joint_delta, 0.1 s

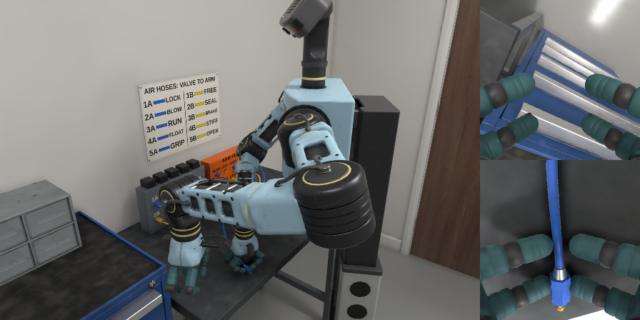R joints 42 9 -103 96 40 -79 -119, 234 44 812, 0 1 -100, -81 -58 0, 10, tips 19 -12 108, 19 14 108, -19 14 109, -19 -14 109. L joints 75 104 -91 136 81 -76 -56, 294 372 1030, 0 -1 -100, -1 100 -1, 33, tips 19 25 110, 19 -25 110, -19 -25 110, -19 25 109. Torso joints 832. Base. Camera 84 919 1549, 17 -91 -37, -99 -17 -2

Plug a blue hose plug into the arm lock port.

R499500499497500502499493t500504501i500496501m500501501r500499501 L500500500500501499500501t500500500i500500500m500500500r500500500
